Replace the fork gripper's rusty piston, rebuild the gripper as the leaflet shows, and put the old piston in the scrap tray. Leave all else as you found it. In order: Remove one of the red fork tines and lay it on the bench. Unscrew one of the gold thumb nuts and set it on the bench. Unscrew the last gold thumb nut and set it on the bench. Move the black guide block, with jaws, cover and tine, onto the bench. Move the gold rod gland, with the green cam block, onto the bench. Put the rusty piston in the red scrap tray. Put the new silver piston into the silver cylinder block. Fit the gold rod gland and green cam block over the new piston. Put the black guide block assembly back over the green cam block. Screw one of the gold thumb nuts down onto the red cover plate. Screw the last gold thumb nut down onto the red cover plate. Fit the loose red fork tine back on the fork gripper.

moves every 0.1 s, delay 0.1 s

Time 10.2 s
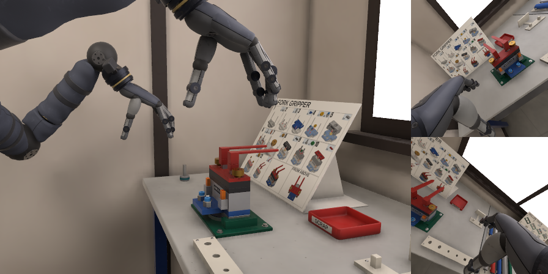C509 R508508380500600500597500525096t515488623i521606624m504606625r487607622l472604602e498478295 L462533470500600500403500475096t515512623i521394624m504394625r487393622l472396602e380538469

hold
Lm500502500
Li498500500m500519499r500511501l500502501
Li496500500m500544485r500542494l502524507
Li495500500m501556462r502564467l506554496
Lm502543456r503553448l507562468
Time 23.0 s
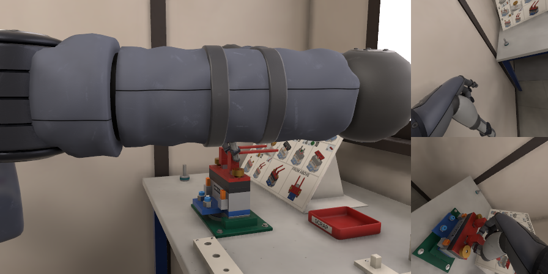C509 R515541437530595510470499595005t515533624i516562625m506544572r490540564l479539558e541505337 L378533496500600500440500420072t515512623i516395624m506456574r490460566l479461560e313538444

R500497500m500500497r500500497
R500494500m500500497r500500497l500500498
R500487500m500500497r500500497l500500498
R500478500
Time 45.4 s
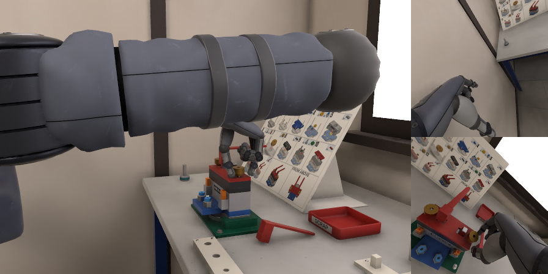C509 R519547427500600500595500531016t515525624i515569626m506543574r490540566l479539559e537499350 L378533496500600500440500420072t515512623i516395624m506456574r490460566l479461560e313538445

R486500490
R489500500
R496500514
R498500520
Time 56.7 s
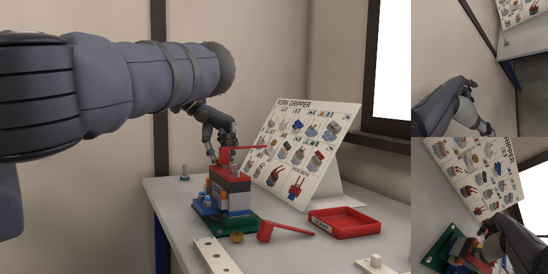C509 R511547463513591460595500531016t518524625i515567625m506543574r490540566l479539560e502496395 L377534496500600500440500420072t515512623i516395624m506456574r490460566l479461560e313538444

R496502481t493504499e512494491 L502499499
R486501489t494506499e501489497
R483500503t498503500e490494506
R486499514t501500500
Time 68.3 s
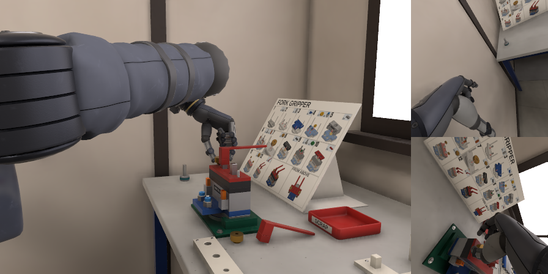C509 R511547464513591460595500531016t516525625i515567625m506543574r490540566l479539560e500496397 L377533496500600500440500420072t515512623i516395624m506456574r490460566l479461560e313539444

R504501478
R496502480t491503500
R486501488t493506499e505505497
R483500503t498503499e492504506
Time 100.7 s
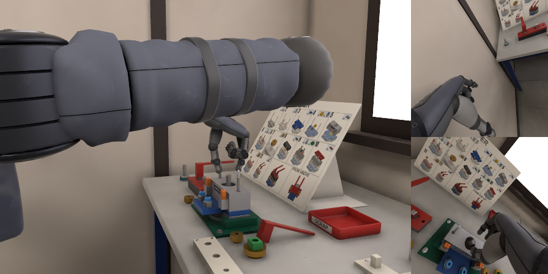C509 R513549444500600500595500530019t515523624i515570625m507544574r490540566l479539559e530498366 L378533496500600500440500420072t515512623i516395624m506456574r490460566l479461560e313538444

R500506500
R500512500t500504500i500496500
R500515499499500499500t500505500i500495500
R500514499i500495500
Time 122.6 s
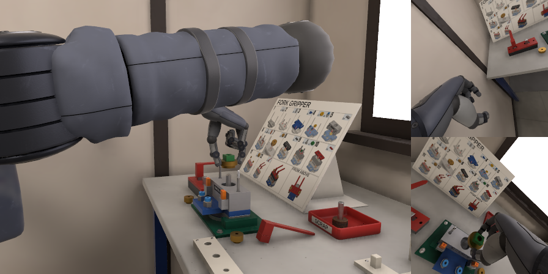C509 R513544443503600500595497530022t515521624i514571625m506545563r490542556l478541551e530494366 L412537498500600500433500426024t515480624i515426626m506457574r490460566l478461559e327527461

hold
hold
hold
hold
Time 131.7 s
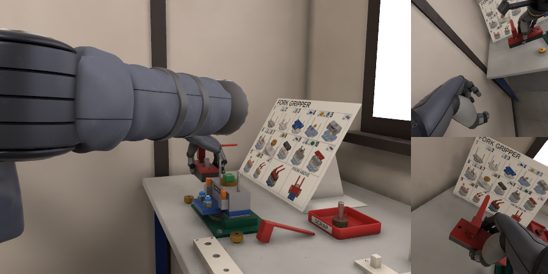C509 R498561489492597524595500531044t516518625i521577625m504577626r487577622l472589609e506512393 L412537498500600500433500426024t515480624i515426626m506457574r490460566l478461559e327527461

R507457478e519478485
R507458476500499500500e519479483
R509463473
R512476466500499500500t501538487m501487496r501495499
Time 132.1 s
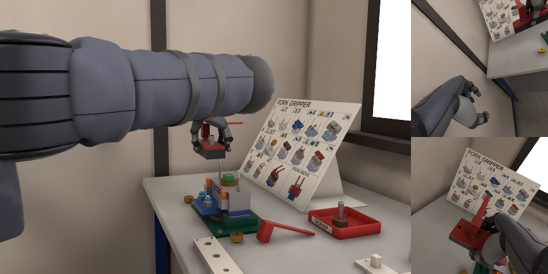C509 R502542478492597525595500532044t516518625i521577625m504577626r487577622l472589609e515502386 L412537499500600500433500426024t515480624i515426626m506457574r490460566l478461559e327527461

R513489459
R515496456500499500500
R515498455e526499461
R514498456499499500500e523499461
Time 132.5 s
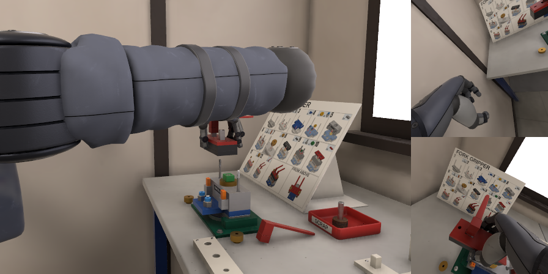C509 R508538461492597525594499533044t515518624i521576625m504577625r488577621l472589609e527501372 L412537498500600500433500426024t515480624i515426626m506457574r490460566l478461559e327527461

R513498459e519500463
R509504470500499500500e513504472
R505509483e506505485
R502506494e503502493
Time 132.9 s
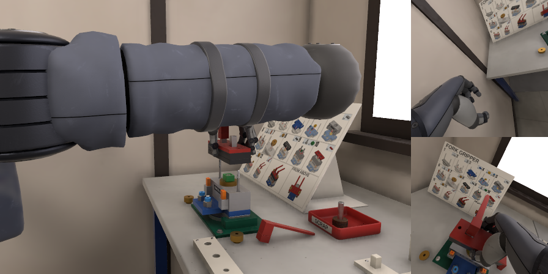C509 R513540446492597525594499534044t515518624i521576625m504577625r488577621l472589609e535501357 L412537498500600500433500426024t515480624i515426626m506457574r490460566l478461559e327526461

R500500499
L499499500500500500500
hold
hold
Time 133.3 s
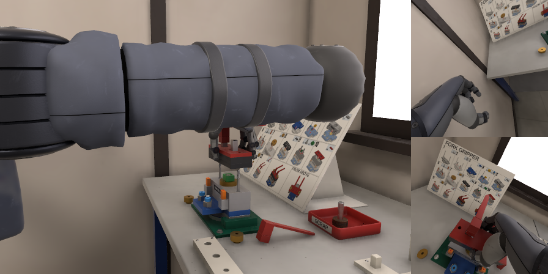C509 R513542445491597524594500534044t515518624i521576625m504577625r488577621l472589609e536502355 L412537498500600500433500426024t515480624i515426626m506457574r490460566l478461559e327526461

hold
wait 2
R499496499
hold
hold
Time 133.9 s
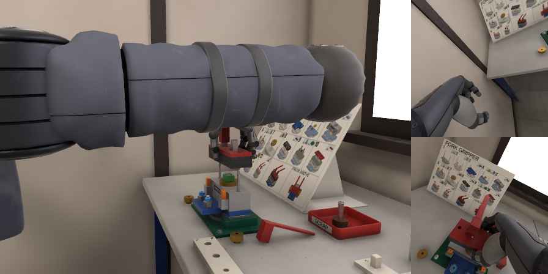C509 R513541445491597524594500534044t515518624i521576625m504577625r488577621l472589609e536502355 L412537498500600500433500426024t515480624i515426626m506457574r490460566l478461559e327526461

hold
R499498499500501500500
R499498499501503501500
R499500499
R500503499t503539487i499477494
R500507499
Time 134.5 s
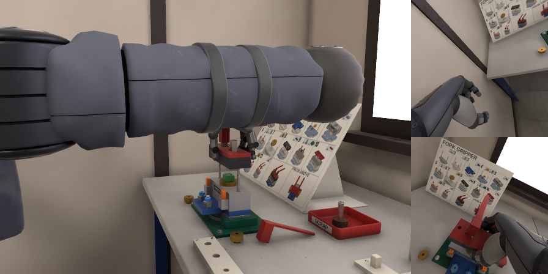C509 R513542445491596525595500532044t515518624i521576625m504577625r488577621l472589609e536502356 L412537499500600500433500426024t515480624i515426626m506457574r490460566l478461559e327526461

R500510499
R499513499
R499514499
R500512499
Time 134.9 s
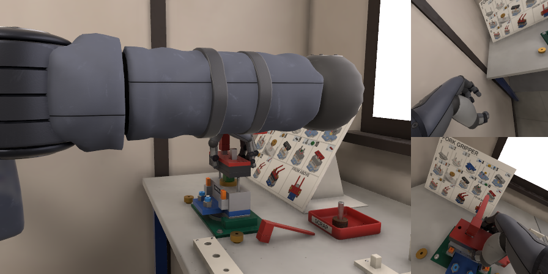C509 R513547445491596525595500532044t515518625i521576625m504577625r488577621l472589609e536505356 L412537498500600500433500426024t515480624i515426626m506457574r490460566l478461559e327526461

R500509499
R500506499
R499504499
hold
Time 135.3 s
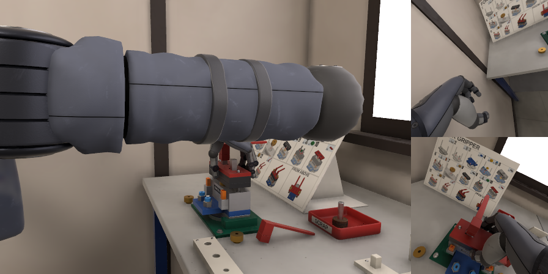C509 R513553445491596525595500532044t515518625i521576625m504577625r488577621l472589609e536508355 L412537499500600500433500426024t515480624i515426626m506457574r490460566l478461559e327526461

hold
R500497499
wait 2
R500499499e500498500
R500500499e500499500
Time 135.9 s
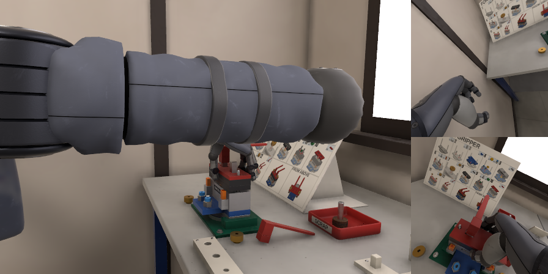C509 R513554445491596525595500532044t515518625i521576625m504577625r488577621l472589609e536509355 L412537499500600500433500426024t515480624i515426626m506457574r490460566l478461559e327526461

R499500499e500500500
R499502500t503530491i499482496m500490497r500496499e501499499
Rt501510498i500494499m500497499r500499500
R500499499t500499500i500501500m500501500r500501500l500501500
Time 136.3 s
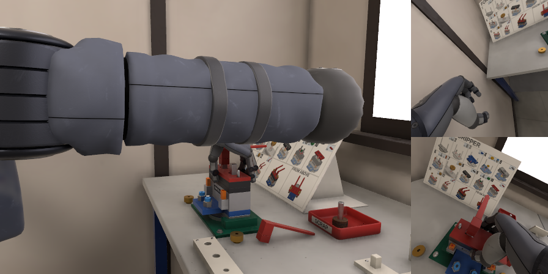C509 R513555445491596526595500532044t515518625i521576625m504577625r488577621l472589609e536509355 L412537498500600500433500426024t515480624i515426626m506457574r490460566l478461559e327527461

Rt500498500i500502500m500502500r500503500l500502499
Rt500498500i500503500m500503500r500504500l500504499
Rt500497500i500504500m500504500r500505500l500505498
Rt500488499i500511500m500511500r500511500l500508497
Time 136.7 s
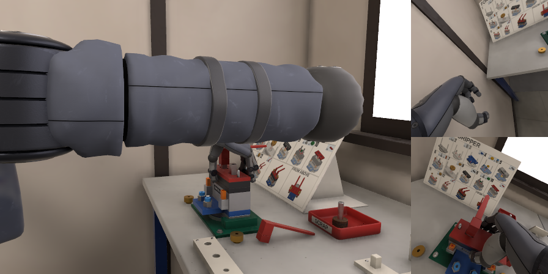C509 R513555445491596526595500532049t515515625i521579625m504579625r488579621l473589609e536508355 L412537498500600500433500426024t515480624i515426626m506457574r490460566l478461559e327527461

Rt500489500m500509500r500509500l499510496
Rt500493500i500506500m500506500r500505500l499507497
Rt500499500r500501500l500502499
Rl500498501
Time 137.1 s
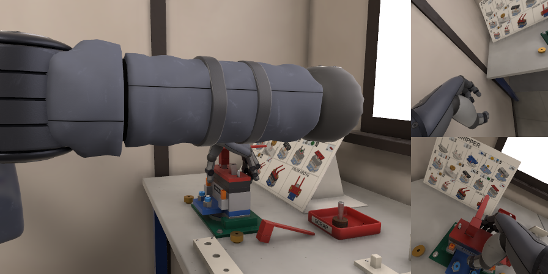C509 R513555445491596525595500532070t515504624i521589625m504589625r488589621l472598605e536508355 L412537498500600500433500426024t515480624i515426626m506457574r490460566l478461559e327527461

Rl500496502
Rl500495502
Rl500494502
R500501500
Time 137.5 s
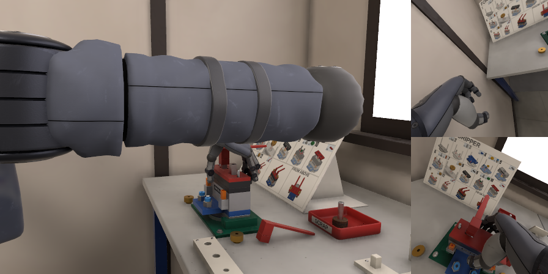C509 R513555445491596525595500532069t515505624i521589626m504589625r488589622l472595607e536508355 L412537498500600500433500426024t515480624i515426626m506457574r490460566l478461559e327527461

Rl500498501
hold
hold
R501494499
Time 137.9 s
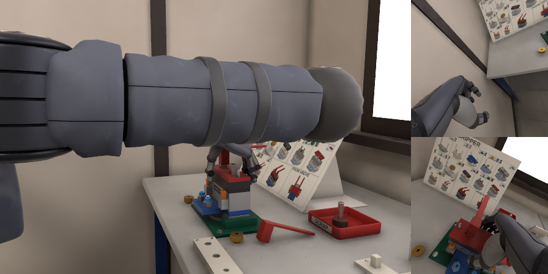C509 R513555445491596525595500532069t515505624i521589626m504589625r488589622l472591609e536509355 L412537498500600500433500426024t515480624i515426626m506457574r490460566l478461559e327527461

R501488497
R501482495
R502479494
R502481495
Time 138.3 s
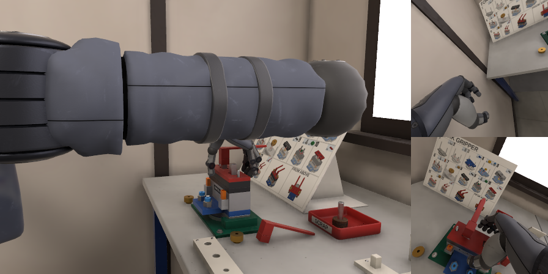C509 R513549443491596526595500532069t515505624i521589626m504589625r488589622l472591609e536507354 L412537498500600500433500426024t515480624i515426626m506457574r490460566l478461559e327527461

R501486496
R500492498
R500497499
hold
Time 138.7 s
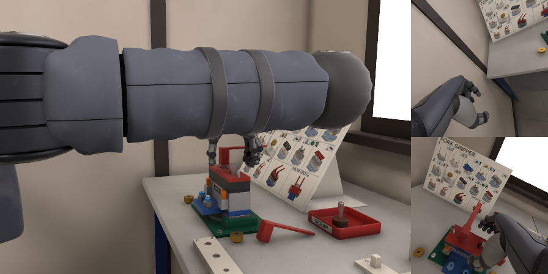C509 R514544442491596525595500532069t515505624i521589626m504589625r488589622l472591609e537504353 L412537498500600500433500426024t515480624i515426626m506457574r490460566l478461559e327527461

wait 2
Rt500498500i499502500m500494499r500499500
Rt500493501i498508501m500478490r500484496l501493502
Rt500487500i496513499m501463472r501463481l505467498
Rt500485499i495513498m502463459r502455458l508449477
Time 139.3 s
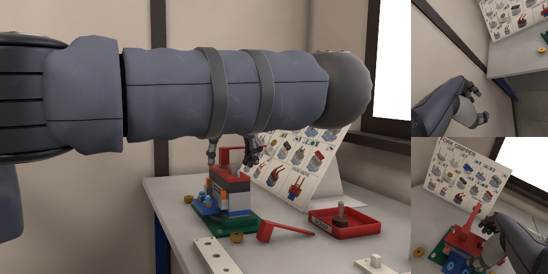C509 R514544442491596525595500532069t515501625i520595626m504574620r488580620l473587610e537504353 L412537498500600500433500426024t515480624i515426626m506457574r490460566l478461559e327527461

R500500500i496509498m503477461r502469453l505458456
Rr501487467l502481457
Rm500498490r501498487l500498474
Rm500500496
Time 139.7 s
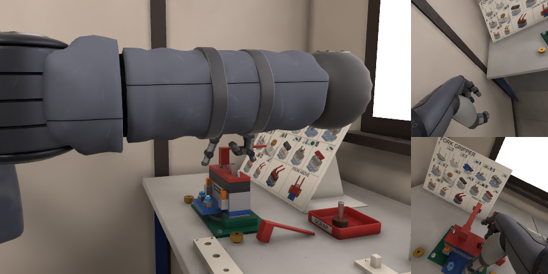C509 R514544442491596525595500532071t515488623i515604624m506543577r490540571l479538567e537504353 L412537498500600500433500426024t515480624i515426626m506457574r490460566l478461559e327527461

Rr500500498l501500497
Rr500500498l501500498
Rr500500498
Rr500500498
Rr500500498l500500499
R499496501i500501500
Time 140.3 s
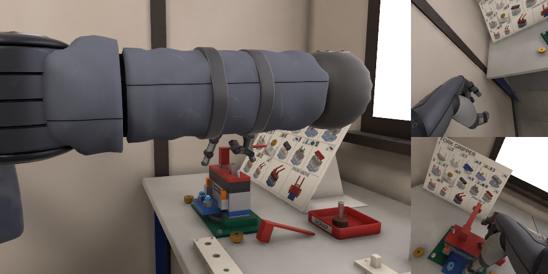C509 R514544442491596525595500532071t515488623i515604624m506544574r490540568l479538561e537504353 L412537498500600500433500426024t515480624i515426626m506457574r490460566l478461559e327527461

R498489503499499499500l500501499
R496478506497498498500t500503501i500498501e495483511
R492468509494497497500
R487471514491496495500t500508501i500496501
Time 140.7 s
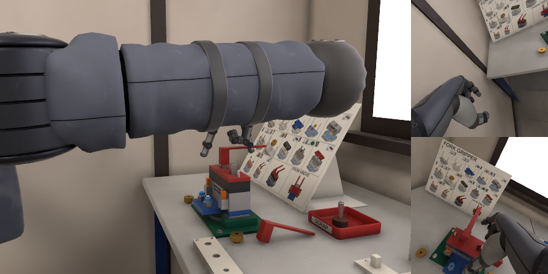C509 R513537444493597522594499534070t515489623i515604624m506544574r490540566l479539560e536501355 L412537498500600500433500426024t515480624i515426626m506457574r490460566l478461559e327527461

R482484520488494493500i500495501
R480499525486493493500t500509500i500492500
R479511526486493493500t500512502i500490502m500500499r500500498l500500499
R480520525486493492500t500503500i500504499m500500501r500500499l500500499
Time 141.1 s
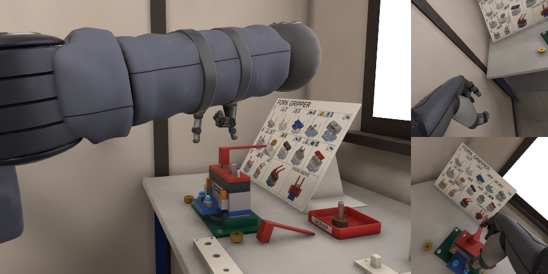C509 R505532452501600503590498543055t515499624i515593627m506544574r490540566l479539560e527493370 L412537498500600500433500426024t515480624i515426626m506457574r490460566l478461559e327527461

R480527524486493492500t500504500i500499499m500500501l499500500
R481532522488493493500t500506499i500497498m500500501r500500501l500500501e470507533
R483535519490494494500t500509499e472510528
R486537516491495495500t500510500i500493499e474515524
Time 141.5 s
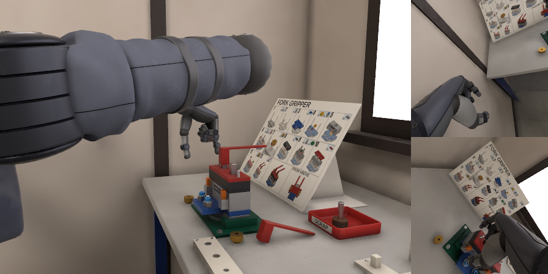C509 R497545462513598484585498552045t515506625i515590626m506544575r490540566l478539560e514495386 L412537498500600500433500426024t515480624i515426626m506457574r490460566l478461559e327527461

R487539515491495495500t500503500i500490500e474519521
R488539514492496495500t500504500i500489500e474525519
R488539514493496496500i500495500e474532516
R489534512494496496500i500495500e475532513
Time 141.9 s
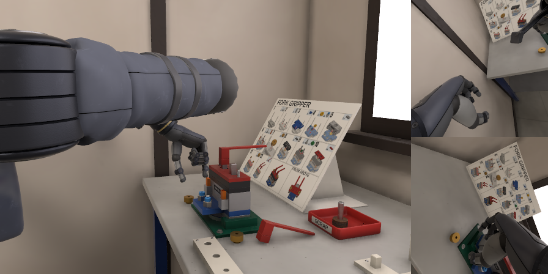C509 R492562468521593471581499558033t515513624i515579626m506544575r490540566l479539560e502503396 L412537498500600500433500426024t515480624i515426626m506457574r490460566l478461559e327527461

R492524508495497497500t500503500i500496500e479526510
R496514504t500503500e489517504
Rt500504500e497509501
R500501500t500507499i500492499m500500499r500500499l500500499
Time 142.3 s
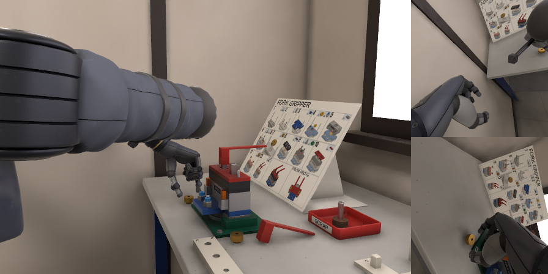C509 R489571471525591466579500561028t515516624i515575626m506544575r490540566l479539560e493515400 L412537498500600500433500426024t515480624i515426626m506457574r490460566l478461559e327527461

R500500500t501515498i502484497m500500497r500500497l501500497
Rt500501500i500501500m500500499r500501500l501500500
Rm500500501r500500501l500500501
hold
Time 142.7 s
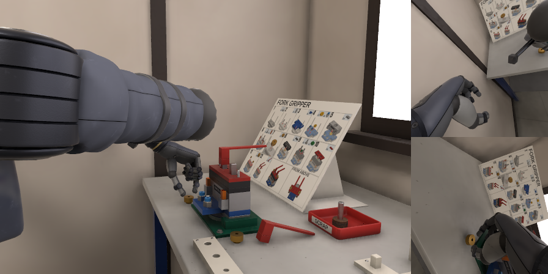C509 R489571471525591467579500561016t516525624i516568625m506544573r490540565l479539559e493515400 L412537498500600500433500426024t515480624i515426626m506457574r490460566l478461559e327527461

hold
hold
R500505500499500499500t500499500
R499511500t500505500i500496500
